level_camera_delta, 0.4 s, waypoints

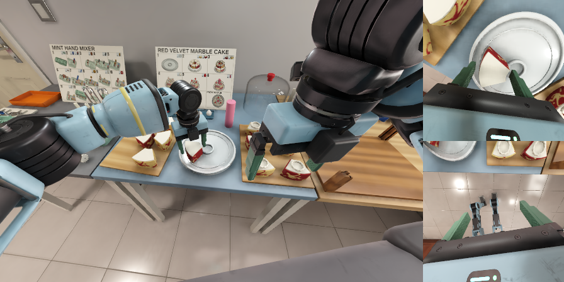R 127 213 139, 0 100 0, 99 0 15, 110. L -70 403 355, 1 100 0, 92 -1 40, 76. Base. Camera 456, 0 72 69, 100 0 0

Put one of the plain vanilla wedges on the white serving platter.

R500500500 L448461489500464500500
